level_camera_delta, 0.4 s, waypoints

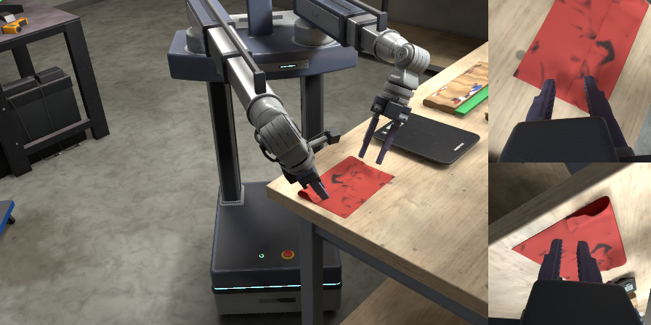R 112 692 916, 36 85 39, -24 -32 92, 16. L 243 692 1037, -41 85 -34, -91 -35 22, 32. Camera 1633, -5 55 83, 100 8 0

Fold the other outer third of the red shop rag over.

R540508455466525493517 L540509470491473463501
